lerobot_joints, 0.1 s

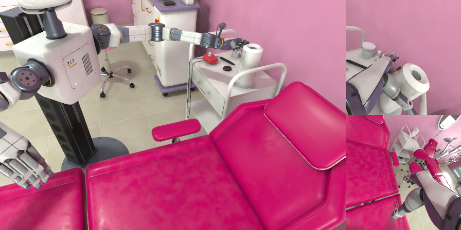R joints 41 92 1 104 93 -94 15, 418 -489 422, 0 0 -100, 100 0 0, 96, tips 15 -12 123, 21 106 124, 4 106 125, -13 107 122, -28 104 102. L joints 68 62 -63 75 -164 50 -36, 747 572 291, 92 -6 -38, -6 -100 0, 96, tips 15 37 106, 21 -130 107, 4 -130 108, -13 -131 105, -30 -124 85. Torso joints 558. Base. Camera 851 -636 868, -30 67 -68, 91 41 0
{"right_j1.pos": 40.5, "right_j2.pos": 92.4, "right_j3.pos": 0.7, "right_j4.pos": 104.5, "right_j5.pos": 93.3, "right_j6.pos": -93.6, "right_j7.pos": 14.5, "right_grip.pos": 100, "right_thumb_x.pos": 14.9, "right_thumb_y.pos": -12.0, "right_thumb_z.pos": 123.1, "right_index_x.pos": 21.1, "right_index_y.pos": 105.6, "right_index_z.pos": 124.2, "right_middle_x.pos": 3.9, "right_middle_y.pos": 106.2, "right_middle_z.pos": 125.3, "right_ring_x.pos": -12.5, "right_ring_y.pos": 106.7, "right_ring_z.pos": 121.6, "right_little_x.pos": -28.1, "right_little_y.pos": 104.4, "right_little_z.pos": 102.2, "left_j1.pos": 68.0, "left_j2.pos": 61.7, "left_j3.pos": -62.6, "left_j4.pos": 74.9, "left_j5.pos": -164.3, "left_j6.pos": 50.5, "left_j7.pos": -36.1, "left_grip.pos": 100, "left_thumb_x.pos": 15.0, "left_thumb_y.pos": 36.6, "left_thumb_z.pos": 106.2, "left_index_x.pos": 21.1, "left_index_y.pos": -129.9, "left_index_z.pos": 107.0, "left_middle_x.pos": 3.8, "left_middle_y.pos": -130.4, "left_middle_z.pos": 108.2, "left_ring_x.pos": -12.7, "left_ring_y.pos": -130.9, "left_ring_z.pos": 104.6, "left_little_x.pos": -30.2, "left_little_y.pos": -123.7, "left_little_z.pos": 85.0, "t1.pos": 558.4, "forward.pos": 0.0, "left.pos": 0.0, "turn_left.pos": 0.0}

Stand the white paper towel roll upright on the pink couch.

{"right_j1.pos": 43.9, "right_j2.pos": 91.9, "right_j3.pos": -2.3, "right_j4.pos": 104.7, "right_j5.pos": 92.9, "right_j6.pos": -94.0, "right_j7.pos": 14.6, "right_grip.pos": 100, "right_thumb_x.pos": 14.9, "right_thumb_y.pos": -11.9, "right_thumb_z.pos": 123.1, "right_index_x.pos": 21.1, "right_index_y.pos": 105.6, "right_index_z.pos": 124.3, "right_middle_x.pos": 3.9, "right_middle_y.pos": 106.2, "right_middle_z.pos": 125.3, "right_ring_x.pos": -12.6, "right_ring_y.pos": 106.7, "right_ring_z.pos": 121.6, "right_little_x.pos": -28.1, "right_little_y.pos": 104.4, "right_little_z.pos": 102.2, "left_j1.pos": 78.8, "left_j2.pos": 59.9, "left_j3.pos": -79.6, "left_j4.pos": 71.5, "left_j5.pos": -163.6, "left_j6.pos": 53.1, "left_j7.pos": -26.7, "left_grip.pos": 100, "left_thumb_x.pos": 14.8, "left_thumb_y.pos": 36.8, "left_thumb_z.pos": 106.0, "left_index_x.pos": 21.0, "left_index_y.pos": -129.9, "left_index_z.pos": 107.0, "left_middle_x.pos": 3.9, "left_middle_y.pos": -130.6, "left_middle_z.pos": 108.2, "left_ring_x.pos": -12.6, "left_ring_y.pos": -130.3, "left_ring_z.pos": 105.4, "left_little_x.pos": -30.3, "left_little_y.pos": -125.0, "left_little_z.pos": 83.1, "t1.pos": 559.7, "forward.pos": -0.1, "left.pos": 0.0, "turn_left.pos": 0.0}
